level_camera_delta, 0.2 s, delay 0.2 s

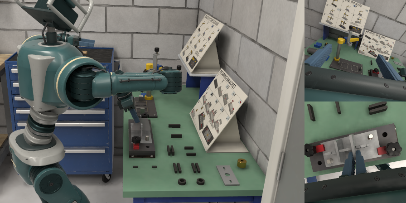R -44 642 1419, 42 91 3, 7 0 -100, 5. L -302 393 1818, 99 12 11, 12 -8 -99, 110. Base. Camera 750, 1 36 93, 100 -4 0

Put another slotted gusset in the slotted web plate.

R500510500500500500495 L500500500 B500500500
